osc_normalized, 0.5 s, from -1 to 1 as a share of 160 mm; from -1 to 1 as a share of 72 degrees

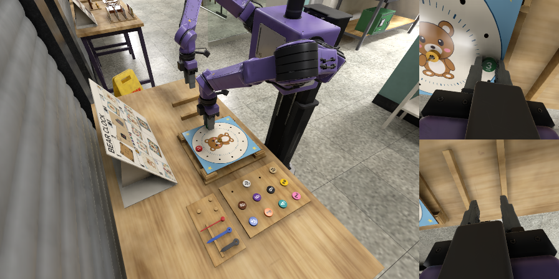R 458 -107 134, 0 0 -100, 17 -99 0, 40. L 439 117 51, 0 0 -100, 16 -99 0, 26. Base. Camera 637 738 646, -21 -65 -73, -95 32 -2

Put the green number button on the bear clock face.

[0.000, 0.000, 0.000, 0.000, 0.000, 0.000, 0.15, 0.000, 0.000, 0.006, 0.000, 0.000, 0.000, 0.12, 0.000, 0.000, 0.000]
